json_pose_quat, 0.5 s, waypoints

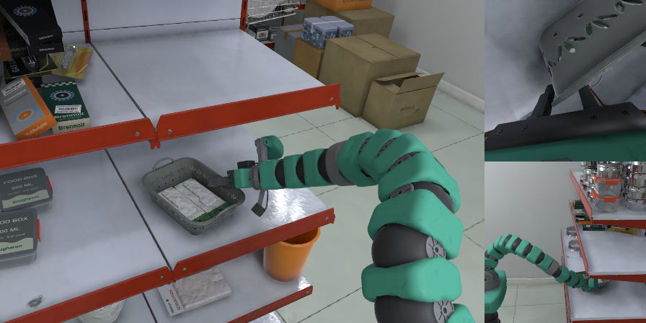R 766 -44 45, 73 44 -52, -24 88 40, 44. Camera -33 424 764, 68 -46 -57, -50 -86 9
{"arm": {"position": [0.766, -0.044, 0.045], "rotation": [0.426, -0.020, 0.872, 0.242], "gripper": 0.044}}

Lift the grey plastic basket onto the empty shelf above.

{"arm": {"position": [0.765, -0.043, 0.046], "rotation": [0.425, -0.021, 0.872, 0.242], "gripper": 0.000}}
